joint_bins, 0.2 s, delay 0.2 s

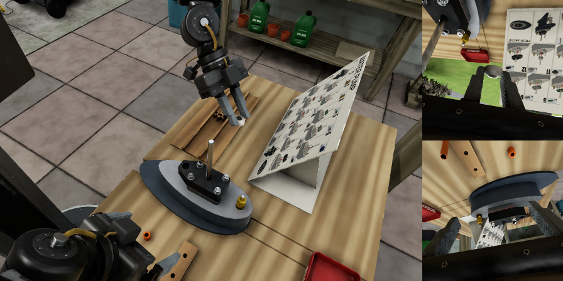R joints 59 22 -59 116 -80 -25 93, 466 -7 992, 17 56 -81, -96 29 0, 110. L joints 81 65 -87 125 -48 -26 111, 540 298 1039, 60 -31 -74, 45 89 0, 26. Torso joints 811. Base. Camera 602 -128 1468, -18 61 -77, 94 34 5

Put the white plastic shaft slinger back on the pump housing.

129 128 128 128 128 129 129 254 146 111 122 140 110 124 164 0 127 128 128 128
